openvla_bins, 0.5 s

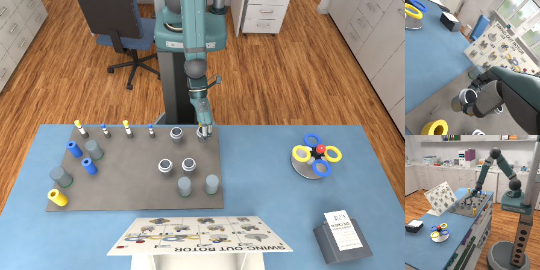R 7 -20 910, -4 56 83, 21 81 -54, 34, tips 15 23 124, 22 71 125, 4 73 125. Base. Camera 862, 4 -56 -83

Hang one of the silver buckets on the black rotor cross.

221 127 106 128 103 90 51 128 128 128 128 128 128 128 128 128 128 128 128
